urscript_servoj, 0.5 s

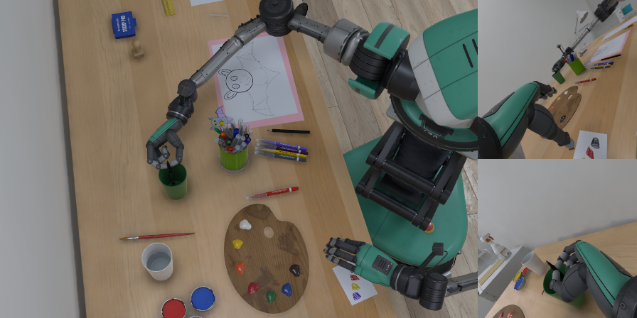R joints 139 100 -130 87 165 -22 -5, 604 -522 113, 61 73 -30, 77 -64 0, 0, tips 18 35 107, 20 54 108, 6 45 63, -10 43 56, -22 42 51. L joints 66 24 -32 93 97 -74 -47, 557 -18 110, 0 -50 -87, 0 87 -50, 96, tips 15 12 123, 21 -106 124, 4 -106 125, -13 -107 122, -28 -104 102. Torso joints 97. Camera 1096 22 1496, -39 -26 -88, -55 84 0
servoj([2.4273, 1.7450, -2.2622, 1.5248, 2.8819, -0.3811, -0.0931]) # right
rq_move(255) # right
set_thumb([0.018, 0.035, 0.107]) # right
set_index([0.020, 0.054, 0.108]) # right
set_middle([0.006, 0.045, 0.063]) # right
set_ring([-0.010, 0.043, 0.056]) # right
set_little([-0.022, 0.042, 0.051]) # right
servoj([1.1538, 0.4220, -0.5647, 1.6303, 1.6887, -1.2899, -0.8175]) # left
rq_move(0) # left
set_thumb([0.015, 0.012, 0.123]) # left
set_index([0.021, -0.106, 0.124]) # left
set_middle([0.004, -0.106, 0.125]) # left
set_ring([-0.013, -0.107, 0.122]) # left
set_little([-0.028, -0.104, 0.102]) # left
set_torso([0.097])

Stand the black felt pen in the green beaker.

servoj([2.4526, 1.7469, -2.2893, 1.5255, 2.8791, -0.3776, -0.0954]) # right
set_thumb([0.018, 0.036, 0.106]) # right
set_index([0.019, 0.053, 0.108]) # right
set_ring([-0.011, 0.043, 0.056]) # right
